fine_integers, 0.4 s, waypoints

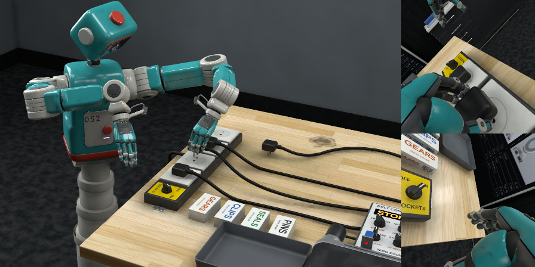R 431 6 120, 0 0 -100, 100 0 0, 63, tips 10 -8 81, 14 69 82, 3 70 83, -8 70 80, -19 69 68. L 352 210 82, -17 -16 -97, -65 76 -1, 30, tips 9 -9 82, 13 -49 83, 3 -49 83, -8 -49 80, -18 -43 72. Camera 1873 -362 912, -84 32 -44, 35 94 3
43113,558,11956,22196,22232,-48,6340,982,-762,8133,1394,6941,8211,259,6984,8272,-829,7006,8028,-1858,6864,6762,35218,21019,8166,10166,-27377,1383,2962,902,-925,8205,1255,-4874,8287,265,-4881,8270,-846,-4880,8024,-1849,-4295,7240

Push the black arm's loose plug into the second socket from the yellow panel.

43076,569,11961,22197,22233,-25,6340,982,-761,8133,1394,6940,8211,259,6984,8273,-830,7005,8029,-1858,6863,6762,35279,20957,7981,10296,-27502,1335,1421,1309,-5367,5428,1287,-1969,6990,325,-3280,7646,-760,-4168,7850,-1841,-4284,7238
